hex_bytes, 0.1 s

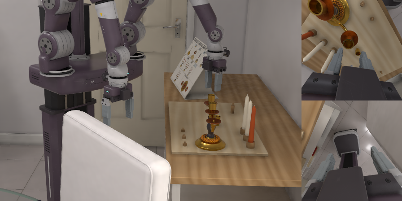R -105 555 1459, 0 100 0, -70 0 -71, 94. L 270 529 1779, 0 100 0, -60 0 80, 44. Base. Camera 751, 1 32 95, 100 -2 0

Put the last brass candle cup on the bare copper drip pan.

8017FA7FF80080080000079282385B8048035F186F800800800
